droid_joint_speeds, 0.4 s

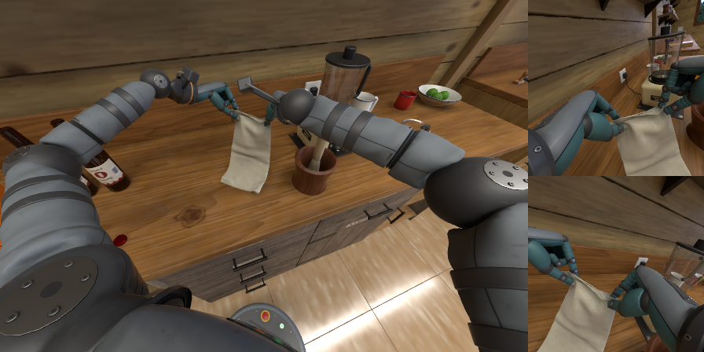R joints 98 -7 -93 65 -129 48 -94, 557 228 194, 20 45 -87, 94 16 30, 0, tips 15 38 126, 17 53 126, 6 45 63, -10 43 56, -22 42 51. L joints 74 75 -64 81 109 -44 4, 555 340 191, 27 -48 -84, -96 -4 -29, 0, tips 15 -39 125, 19 -53 126, 6 -45 63, -10 -43 56, -22 -42 51. Torso joints 731. Camera 126 37 489, 59 28 -76, 43 -90 0

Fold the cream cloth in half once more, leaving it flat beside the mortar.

[0.24, -0.15, 0.12, -0.24, 0.27, 0.11, -0.35, 1.00, 0.000, 0.000, 0.000, 0.000, 0.000, 0.000, 0.000, 0.000, 0.000, 0.000, 0.000, 0.000, 0.000, 0.000, 0.000, 0.29, 0.07, 0.00, 0.04, -0.07, -0.14, 0.20, 1.00, 0.000, 0.000, 0.000, 0.000, 0.000, 0.000, 0.000, 0.000, 0.000, 0.000, 0.000, 0.000, 0.000, 0.000, 0.000, 0.004]
